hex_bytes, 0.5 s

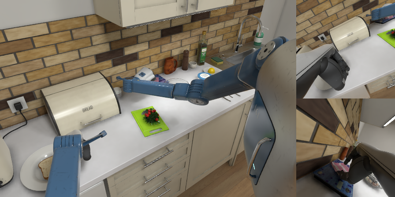R -20 793 1358, 22 76 62, 56 -62 56, 19, tips 22 38 176, 22 95 178, 9 62 105, -14 57 93, -30 56 85. L -276 736 625, 14 97 19, 57 8 -81, 0, tips 30 -63 114, 25 -67 177, 9 -62 105, -14 -57 94, -32 -55 85. Camera 1765, -1 58 82, 100 2 0

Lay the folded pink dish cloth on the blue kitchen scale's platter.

8157C97AA8577F380CDD4800800800800800800800800800800800800800800800800800800800800800FFF800800800800800800800800800800800800800800800
